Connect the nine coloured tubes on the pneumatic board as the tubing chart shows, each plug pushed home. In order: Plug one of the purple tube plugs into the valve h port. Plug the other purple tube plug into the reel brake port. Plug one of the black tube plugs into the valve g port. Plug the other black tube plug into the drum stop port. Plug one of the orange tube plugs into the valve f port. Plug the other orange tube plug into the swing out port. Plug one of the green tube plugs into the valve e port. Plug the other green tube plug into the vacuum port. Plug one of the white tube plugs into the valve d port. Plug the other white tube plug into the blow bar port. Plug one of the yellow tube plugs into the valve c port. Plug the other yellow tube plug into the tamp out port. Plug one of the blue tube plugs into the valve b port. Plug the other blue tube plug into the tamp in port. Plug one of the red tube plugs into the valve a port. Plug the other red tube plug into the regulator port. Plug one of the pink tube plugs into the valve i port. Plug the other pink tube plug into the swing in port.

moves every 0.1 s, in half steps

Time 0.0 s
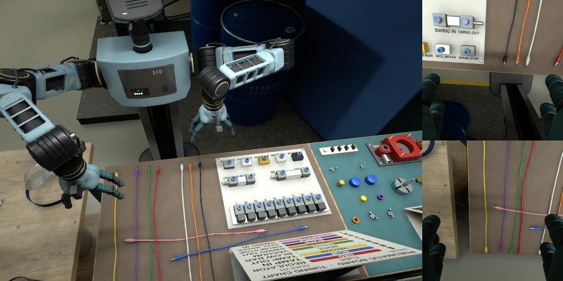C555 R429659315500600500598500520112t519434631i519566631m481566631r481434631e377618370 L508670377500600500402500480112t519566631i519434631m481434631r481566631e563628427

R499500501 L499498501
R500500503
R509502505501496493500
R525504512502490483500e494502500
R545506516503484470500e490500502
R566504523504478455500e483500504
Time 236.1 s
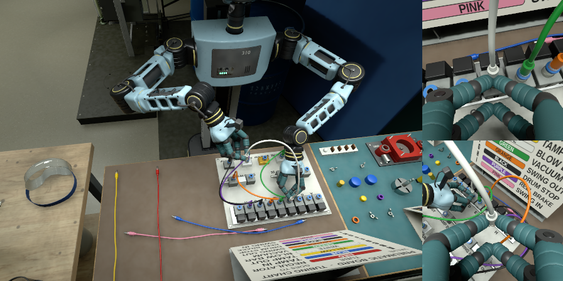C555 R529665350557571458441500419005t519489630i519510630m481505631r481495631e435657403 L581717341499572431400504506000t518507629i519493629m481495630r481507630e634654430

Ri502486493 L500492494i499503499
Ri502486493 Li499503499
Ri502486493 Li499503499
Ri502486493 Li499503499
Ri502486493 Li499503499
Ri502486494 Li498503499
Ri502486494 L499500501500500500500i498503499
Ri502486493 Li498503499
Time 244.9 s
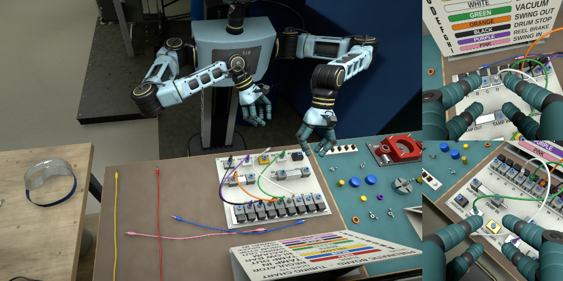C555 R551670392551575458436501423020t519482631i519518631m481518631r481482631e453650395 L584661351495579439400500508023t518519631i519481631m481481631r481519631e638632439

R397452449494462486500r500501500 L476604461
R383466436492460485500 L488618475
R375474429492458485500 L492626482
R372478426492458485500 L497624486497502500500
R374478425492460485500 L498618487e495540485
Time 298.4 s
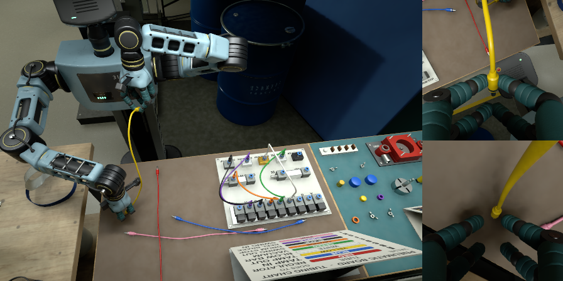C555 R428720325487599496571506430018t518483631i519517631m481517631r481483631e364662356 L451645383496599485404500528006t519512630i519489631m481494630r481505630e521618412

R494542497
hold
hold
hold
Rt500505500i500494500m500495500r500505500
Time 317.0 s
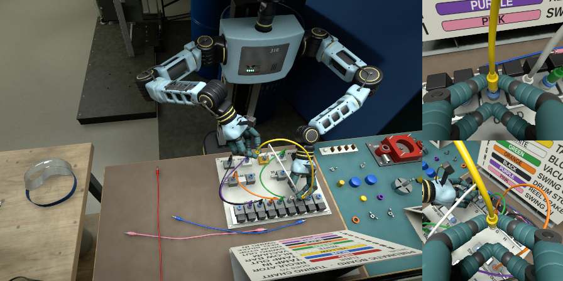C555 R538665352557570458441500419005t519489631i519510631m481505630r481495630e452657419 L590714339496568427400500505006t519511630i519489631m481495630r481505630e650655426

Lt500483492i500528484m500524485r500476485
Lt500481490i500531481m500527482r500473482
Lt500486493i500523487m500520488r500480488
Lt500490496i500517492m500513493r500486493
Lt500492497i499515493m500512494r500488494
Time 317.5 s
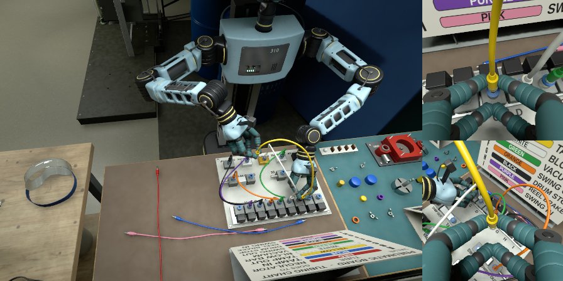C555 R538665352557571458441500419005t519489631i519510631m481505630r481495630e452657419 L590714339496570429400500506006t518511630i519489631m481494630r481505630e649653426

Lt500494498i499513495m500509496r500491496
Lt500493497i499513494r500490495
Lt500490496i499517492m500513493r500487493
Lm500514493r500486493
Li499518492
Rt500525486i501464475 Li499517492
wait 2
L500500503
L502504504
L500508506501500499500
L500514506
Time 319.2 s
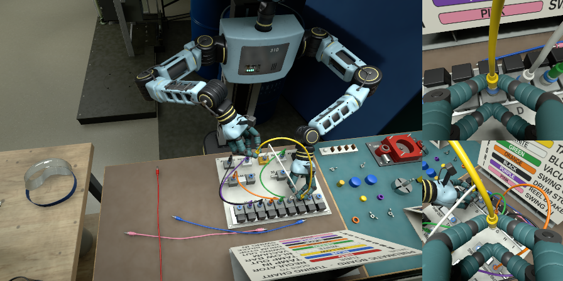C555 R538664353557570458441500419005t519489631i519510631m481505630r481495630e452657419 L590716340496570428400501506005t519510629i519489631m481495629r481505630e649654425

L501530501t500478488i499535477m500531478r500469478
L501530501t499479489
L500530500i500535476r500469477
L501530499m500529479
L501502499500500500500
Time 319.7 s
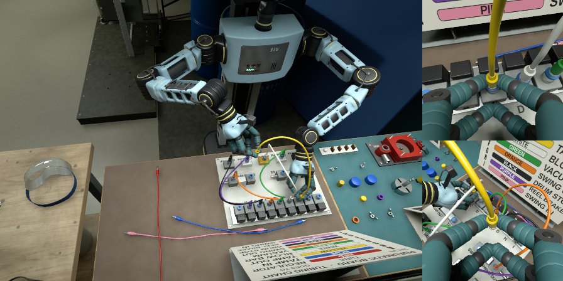C555 R538664353557570458441500419005t519489631i519510631m481505630r481495630e452657419 L590718340497569428400501505005t519510629i519489631m481496629r481505630e649656425

L501502499503500500500
Ri501465476
hold
hold
L501504499
hold
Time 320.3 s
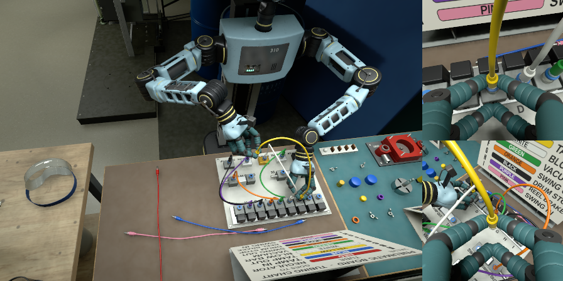C555 R538664353557570458441500419005t519489631i519510631m481505630r481495630e452657419 L590717340497570429400501505005t519510629i519489631m481496629r481505630e649655425

L501502499
hold
L501500499
R501500501
hold
L501500499
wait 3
L501500501
hold
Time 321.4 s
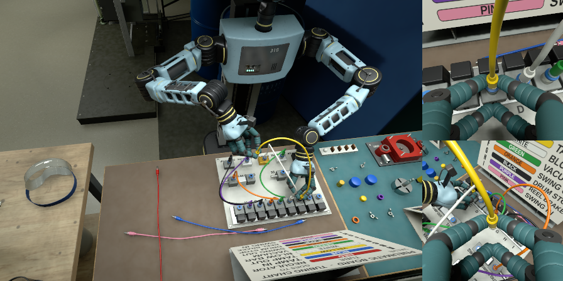C555 R538665352557570458441500419005t519489631i519510631m481505630r481495630e452657419 L590717340497570429400501505005t519510629i519489631m481496629r481505630e649655425

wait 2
L501498501
hold
Rm500470477r500530477 Lm500528479r500470477
Rm500471477r500529477
Rt500526485i500465477m500472477r500528477 Lr500471477
Lm500527478r500472477
Rm500473478r500527478 Lm500526479r500473478
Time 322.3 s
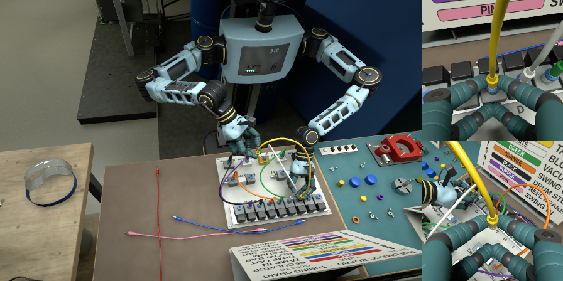C555 R538665352557571458441500419005t519490631i519511631m481505628r481495629e452657419 L590717340497570429400501505005t519510629i519489631m481496628r481505629e649655425

Rm500474479r500526479
Rr500527479 Lt500481490i500530481m500521483r500478483
Rm500473480 Lt500492497i500514494m500506495r500494495
Rr500528480 L501500501t500501500i500499500m500493501r500507501
Rm500472480 Lt500503500i500497500m500491501r500509501
hold
Rr500529480 Lm500497501r500503501
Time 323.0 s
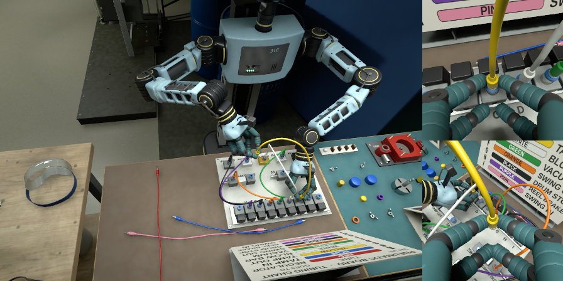C555 R538665352557570458441500419005t519490631i519511631m481505628r481495628e452657419 L590717340497570429400501505011t519513629i519486631m481489627r481512628e649655425

Rm500471480 Lt500501500i500499500m500498501r500501501
Rm500472480r500528480 L502496507t500501500m500500501
Rm500471480r500529479 L502490513t500499500m500501501r500499500
L502478524r500498500
L503464535t500501501i500498500m500496502r500503501
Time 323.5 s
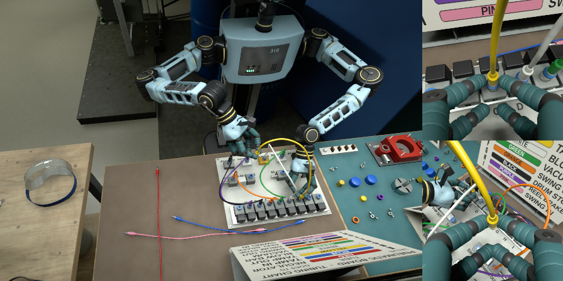C555 R538665352557571459441500419005t519490631i519511631m481505628r481495628e452657419 L590715342497570429400501505012t519513630i519485631m481489629r481513629e650654426

L504450552r500503501
L506436565t500503501m500495502r500504501
L505424578i500499500m500496501r500503501
L505414586
L505408592
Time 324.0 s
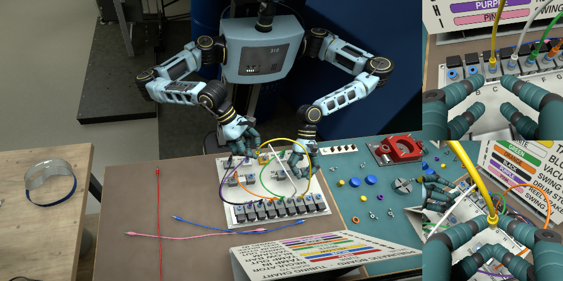C555 R538665352558570458441500419005t519490631i519511631m481505628r481495628e452657419 L591701356496570429400500506017t519516631i519483631m481483631r481517631e658648431

L507406596503500500500e539448541
R510498507500502500500 L506406595506500500500
R525498512499506501500 L505406589513500498500t500501500
R550496522500512503500 L505404580523500499500
R575496531500518503500 L506402573532500497500
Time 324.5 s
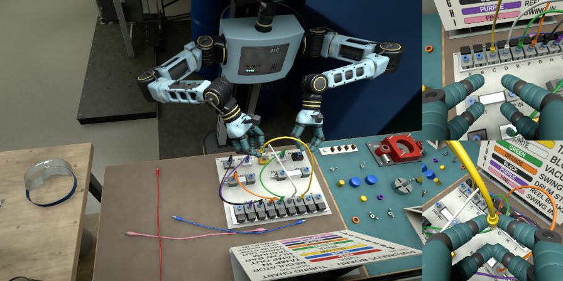C555 R543664354555571456438500421005t519490631i519511631m481505628r481495628e454657418 L592683373496575434400500505018t519517631i519483631m481483631r481517631e664638439

R601494541500524503500 L508400565538500497500
R621494549500528503500 L511400559541500497500
R634492555499532504500 L528408553542500498500
R640492558499534504500e626464434 L552420547540500498500
R643492558499534504500e640458442 L582438540535498500500
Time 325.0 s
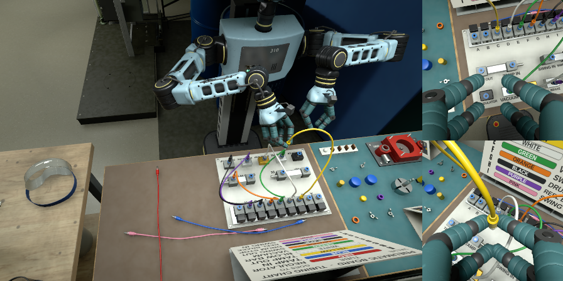C555 R567664363543573447424498436005t519490631i519511631m481505628r481495628e471653406 L597665384498590456400500505018t519517631i519483631m481483631r481517631e665630444

R643492558499534504500e652450455 L611452536530496500500
R641494556499532501500 L629464531527494500500e549514559
R635498554499532501500 L637470531525496499500e547516562
R621514546499528501500 L640472531525496499500
R599534534499524501500 L639472529527496497500
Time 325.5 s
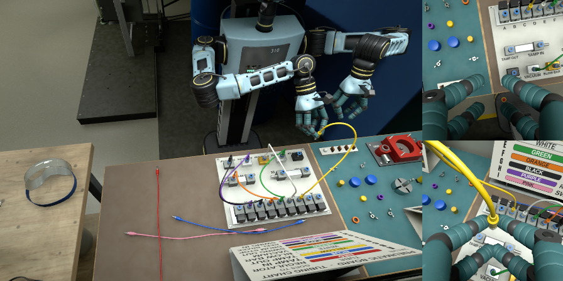C555 R594664373528574439411496454005t519490631i519511631m481505628r481495628e502644400 L623659391498596472400499502018t519517631i519483631m481483631r481517631e674632455

R572564520499516501500 L634472528525494499500
R545588504 L627474527524494498500
R524608495500504500500 L606478521521496498500
R511618488e508552497 L580484516515496498500
R505616488e503566497 L549490512510498498500e504506504
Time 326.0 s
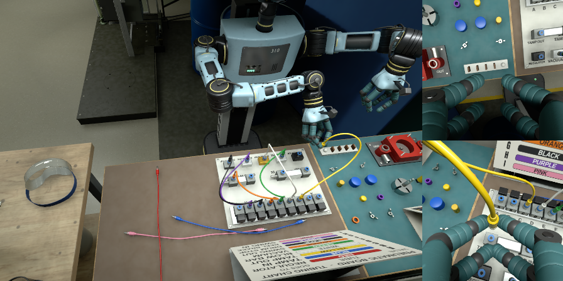C555 R603683373524574437409495459005t519490631i519511631m481505628r481495628e514650400 L646654396499599486400499499018t519517631i519483631m481483631r481517631e678635462

R502610489e500582500 Le502496504
R500594494e502590504 L509496505
R499578499e500586508 L500498503501500499500
R499558501e502570510
R499540501e500550508
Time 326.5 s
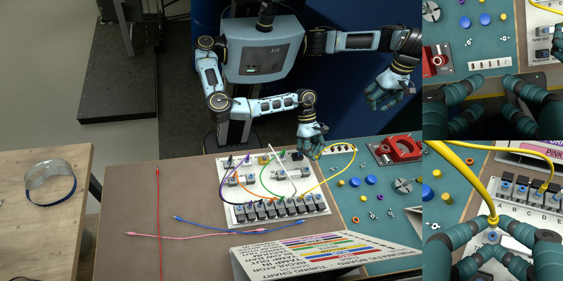C555 R603700372524574437409495459005t519490631i519511631m481505628r481495628e514666401 L648654396500599488400499499018t519517631i519483631m481483631r481517631e679635463

Re500530506
R497510503
hold
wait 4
R497498500
R494498500 L494498500
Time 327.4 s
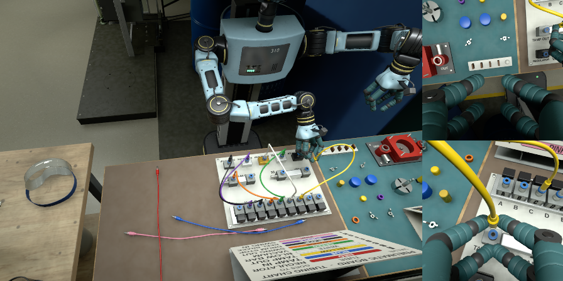C555 R603702372524574437409495459005t519490631i519511631m481505628r481495628e514670402 L648654396500599488400500499018t519517631i519483631m481483631r481517631e679635463

hold
R494498500
hold
L497498503
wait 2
R497510503503500497500e499516504
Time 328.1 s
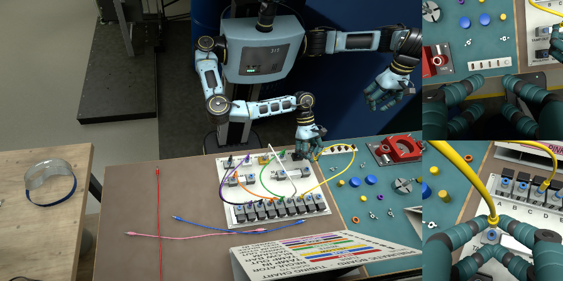C555 R603702372524574437409495459005t519490631i519511631m481505628r481495628e513670402 L648654396500599488400499499018t519517631i519483631m481483631r481517631e678635463

R494526503506502497500e498534509
R494538503506502497500e495552514
R494546503e499560518
R497544503501500499500e501556520
R497540503e499546518
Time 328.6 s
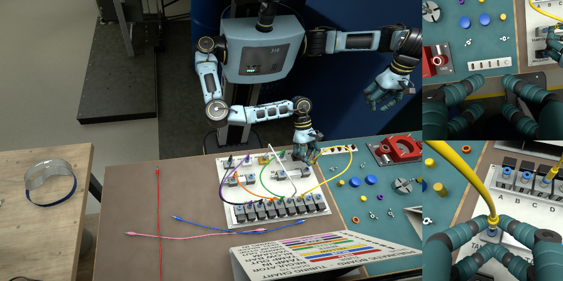C555 R602709372525575439408497460005t519490631i519511631m481505628r481495628e513679404 L648654396500599488400499499018t519517631i519483631m481483631r481517631e679635463

R497534503e499536516
R497528503e501532514
R499518501
R499510501
hold
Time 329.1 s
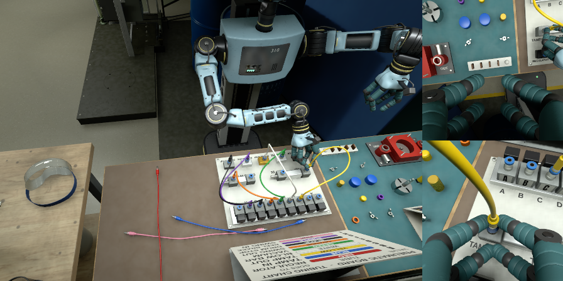C555 R602714372525575439409498460005t519490631i519511631m481505628r481495628e513684407 L648654396500599488400500499018t519517631i519483631m481483631r481517631e679635463

hold
hold
hold
R499508501
R497514500
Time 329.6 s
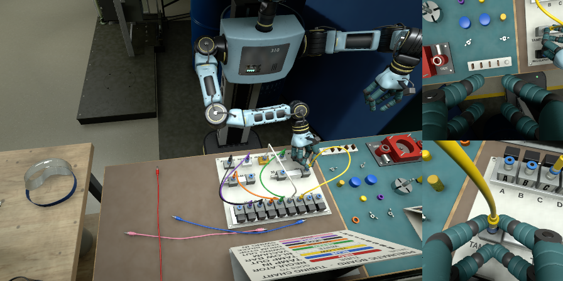C555 R602714372525575438409498460005t519490631i519511631m481505628r481495628e513685407 L648654396500599488400500499018t519517631i519483631m481483631r481517631e678635463

R497518500
R497518500
R499520501i501464476m500470479r500530479
R499522501i501464476e503520511
R499526499i501464476e503526514
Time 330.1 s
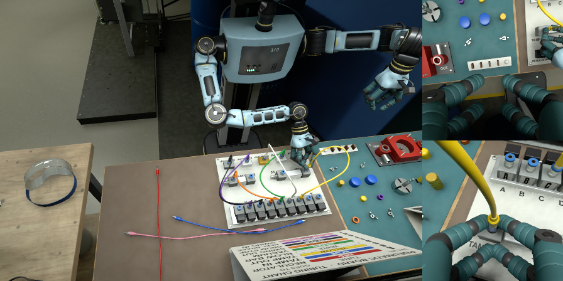C555 R602716372526574438409498460005t519490631i519511631m481505628r481495629e512686408 L648654396500599488400500499018t519517631i519483631m481483631r481517631e678635463

R499526499t499525486i501464476e505526515
R497526500
R497530500
R499500499501500501500
R499496499
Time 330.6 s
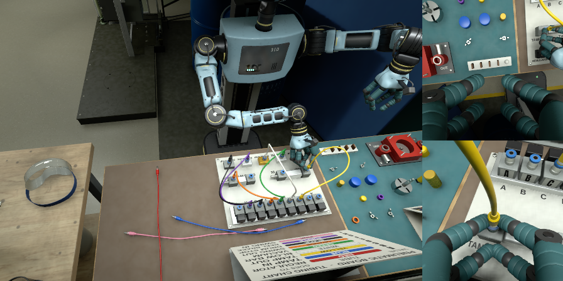C555 R602718372526574437409498460005t520491630i519512631m481505629r481495629e513689409 L648654396500599488400500499018t519517631i519483631m481483631r481517631e678635463

hold
hold
hold
hold
R497496500503500500500
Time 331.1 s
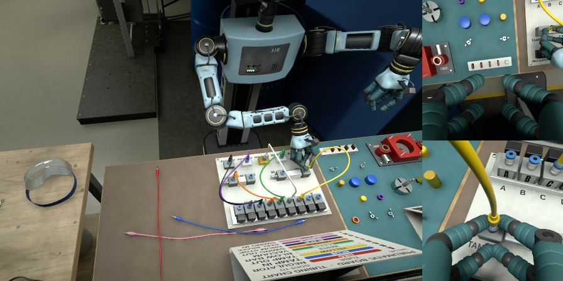C555 R602718372525574438408498460005t519491630i519512631m481505629r481495629e513689409 L648654396500599488400500499018t519517631i519483631m481483631r481517631e678635463

R497494500
hold
R497492500
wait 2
R497498503
hold
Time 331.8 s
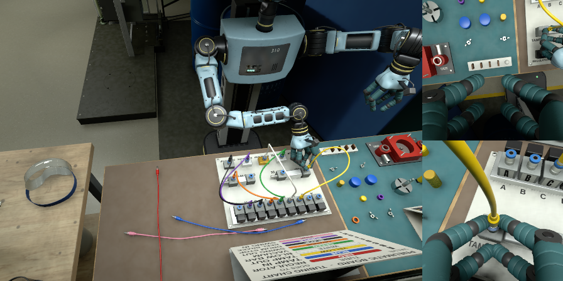C555 R602717372525575439408498460005t518491630i519512631m481505629r481495629e513689409 L648654396500599488400499499018t519517631i519483631m481483631r481517631e679634463

Ri499463475
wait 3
Rm500471479r500529479
Rm500472479r500528479
Rt500523487i500465477m500473480r500527480
Rt500512495i500481491m500488492r500512492
R497494500t500499500i500501500m500504500r500496500
R497492500t500498500i500502500m500506500r500494500
Rt500496500i500504500m500508501r500492501
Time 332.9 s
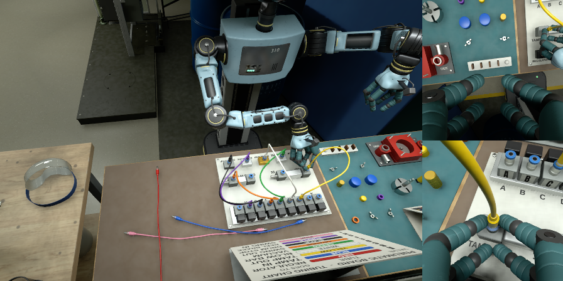C555 R602717372525575439409498460010t519488631i519514632m481509628r481491629e513689409 L648654396500599488400500499018t519517631i519483631m481483631r481517631e679634463

Rm500505500r500495500
Rm500502500r500498500
Rm500502501r500498501
Rt500498500m500504502r500496502
R496496504i500501499m500505502r500495502
R495490509t500498500
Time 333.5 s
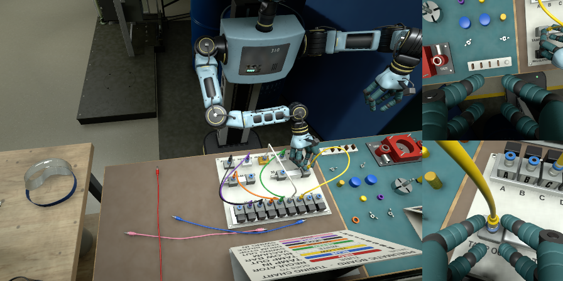C555 R602716372525575439409498460016t519484631i519517632m481515630r481484630e513689409 L648654396500599488400500499018t519517631i519483631m481483631r481517631e679635463

R491478519501500501500
R487464529
R482444540506500503500
R478428550512500505500r500501500
R476408556522500509500e521466486
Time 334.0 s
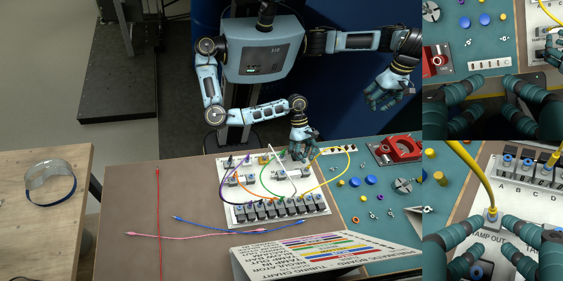C555 R600709378525577441409498460018t519483631i519517631m481517631r481483631e513687408 L648654396500599488400499499018t519517631i519483631m481483631r481517631e679635463

R476392559530500514500e536452484
R477378558537500515500e549440485
R477370555540500518500e549414479
R481366548543500518500r500499500e534374472
R482362540542500519500e521336471
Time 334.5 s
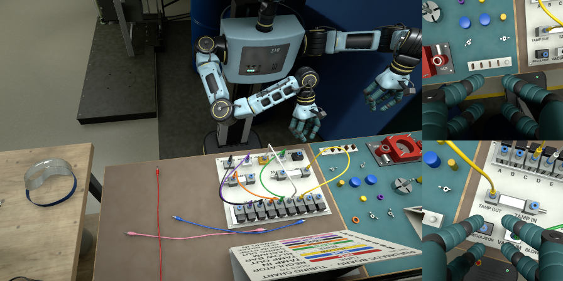C555 R595686389516590460409499459018t519483631i519517631m481517631r481483631e520674405 L648654396500599488400500499018t519517631i519483631m481483631r481517631e679635463

R485360535542500517500e513324482 Le500498500
R486360528540500515500e510328498
R490378520536500514500e512352514
R493402513529500510500e512386519
R496436510519500506500e511428518
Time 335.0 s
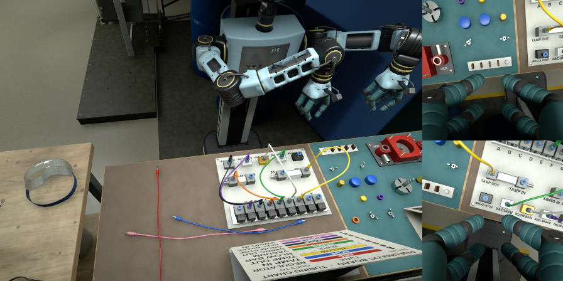C555 R593661394505599485409498458018t519483631i519517631m481517631r481483631e522643404 L648654396500599488400500499018t519517631i519483631m481483631r481517631e679634463

R497464506
hold
hold
hold
hold
B501497500
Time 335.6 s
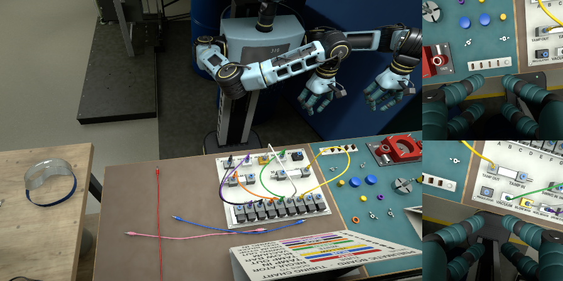C555 R593657395504599489409499458018t519483631i519517631m481517631r481483631e523638405 L648654396500599488400500499018t519517631i519483631m481483631r481517631e678634463

B502490500
B504480500
B507469500
B509459501
B511451501
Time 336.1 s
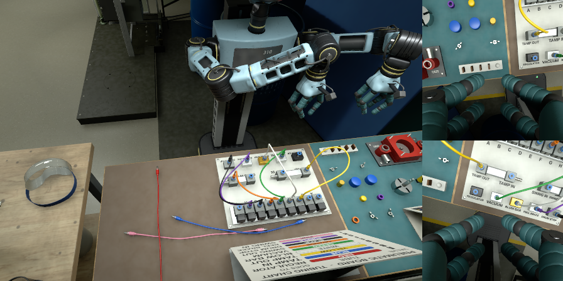C555 R582657390504599489409499458018t519483631i519517631m481517631r481483631e511638400 L637654392500599488400499499018t519517631i519483631m481483631r481517631e667634458

B512444500
B514438500
B515434501
B515432501
B515431501
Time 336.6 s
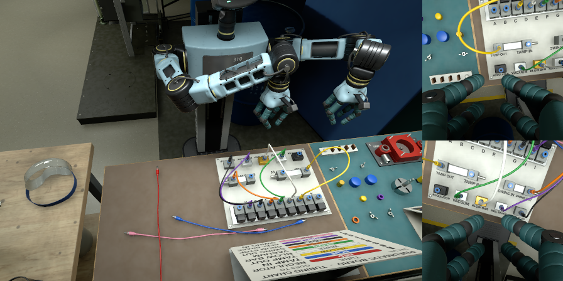C555 R551657378504599489409499458018t519483631i519517631m481517631r481483631e481638388 L606654379500599488400500498018t519517631i519483631m481483631r481517631e636634447

B515432500
B515435500
B514439500
B512445501
B510452501
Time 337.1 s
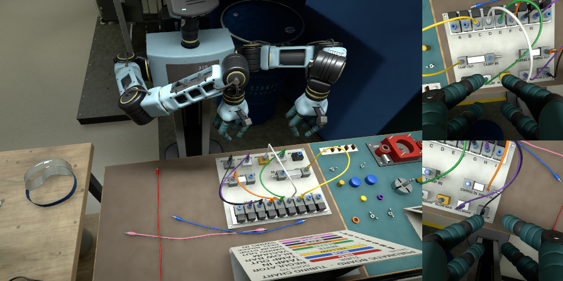C555 R520657365504599489409499458018t519483631i519517631m481517631r481483631e450638376 L574654367500599488400500498018t519517631i519483631m481483631r481517631e605634435

B509461501
B507471500
B504481500
hold
hold
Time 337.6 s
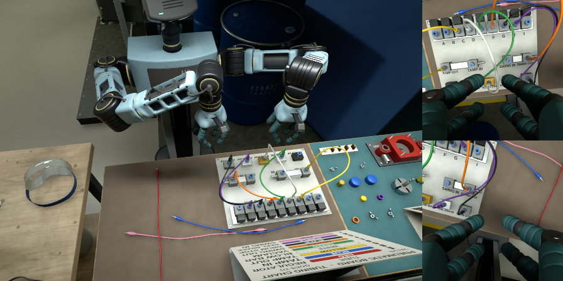C555 R506657360505599489409500458018t519483631i519517631m481517631r481483631e437638371 L561654362500599488400500498018t519517631i519483631m481483631r481517631e592634430

hold
hold
hold
hold
hold
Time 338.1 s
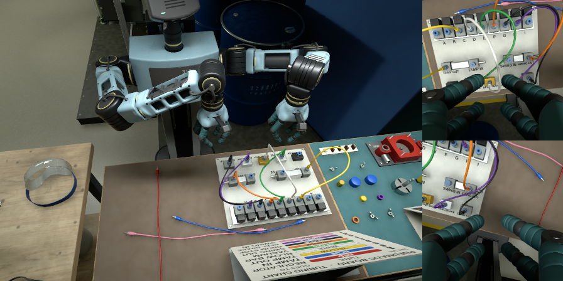C555 R508657360504599489409499458018t519483631i519517631m481517631r481483631e437638371 L562654362500599488400500498018t519517631i519483631m481483631r481517631e592634430

hold
hold
Rt500498501i500502501m500501501r500499501
Rt500487504i500512504m500512504r500488504
Rt500472504i500530504m500529504r500470504
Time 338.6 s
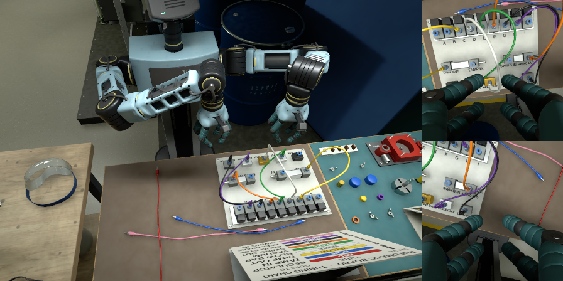C555 R508657361504599489409499458025t519479633i519521632m481520632r481480632e437638371 L562654362500599488400499498018t519517631i519483631m481483631r481517631e592634430

Rt500462500i500539500m500541500r500460500
Rt500465496i500537496m500537496r500463496
Rt500478496i500524496m500524496
hold
hold
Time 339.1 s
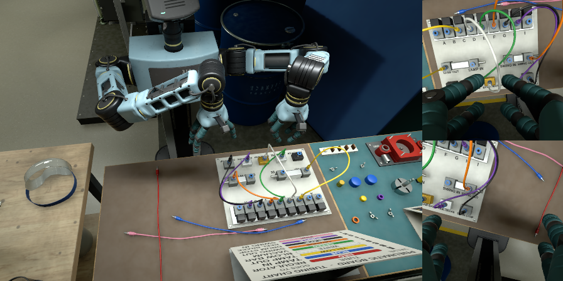C555 R508657361504599489409499458112t519435631i519565632m481565632r481436631e437638371 L562654362500599488400499498018t519517631i519483631m481483631r481517631e592634430

hold
R488510495501494501500t500511500i500489500m500489500r500511500e490498496
R479524484503488503500t500512500i500488500m500488500r500512500e477496493
R463546469507476507500t500511499i500489499m500490499r500512500e457496488
R448564453510464509500t500510499i500490499m500490499r500511499e444492487
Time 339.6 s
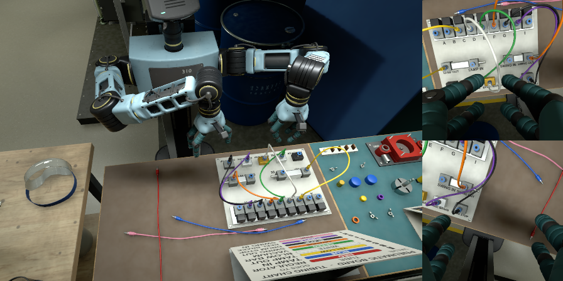C555 R505662357503600491413498451091t519447631i519554631m481554631r481447631e434638370 L562654362500599488400499498018t519517631i519483631m481483631r481517631e592634430

R437578442510456512500t500511498i500489500m500490500r500511498e439492487
R432588435512452514500t500512490i500488494m500489495r500512492e440492491
R431592434513450512500t500516485i500488488m500488489r500515485e453508489
R430592431515450514500t500515484i500483482m500483483r500516483
R430594431515448514500t500511488i500486485m500485484r500512486
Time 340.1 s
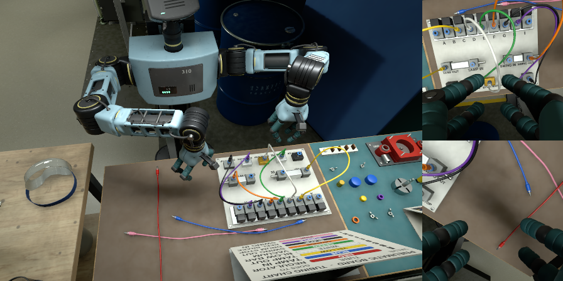C555 R492680344495600500435497424047t519470614i519533618m481534619r481469616e423638367 L562654362500599488400499498018t519517631i519483631m481483631r481517631e592635430

R432594429513448515500t500509493i500490489m500489488r500509491
R432596429512450514500t500508496i500492493m500492492r500508495
R435596432512452514500t500503498i500492496m500492496r500509497
R439598439509460511500t500505499i500497498m500497498r500503498
R445600447507468510500i500495499m500495499r500504499
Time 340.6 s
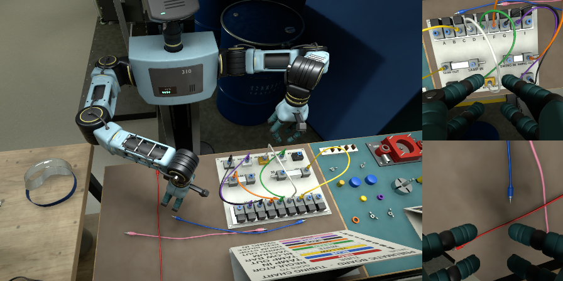C555 R479699330485599506463500407026t519480609i519522609m481522609r481479609e421648365 L562654362500599488400500498018t519517631i519483631m481483631r481517631e592635430

R454598455503480506500t500503499i500496498m500496498r500504498e496538499
R460594464t500501500i500497500m500497500r500502500
R471578473t500503499i500496498m500496498r500504498
R478556483t500499501i500501501m500501501r500499501
R487534491t500499501i500500501m500500501r500499501
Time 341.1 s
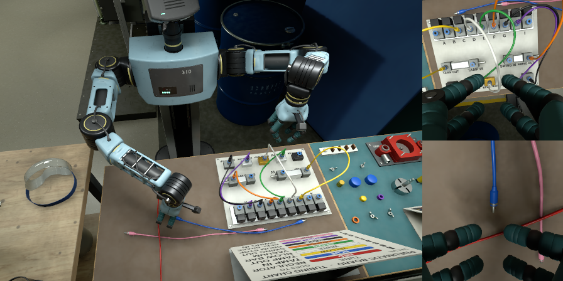C555 R472716323482598507469501405020t519482609i519518608m481519608r481482608e420655365 L562654362500599488400500498018t519517631i519483631m481483631r481517631e592635430

hold
hold
hold
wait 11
R499516504
R497538506500502500500
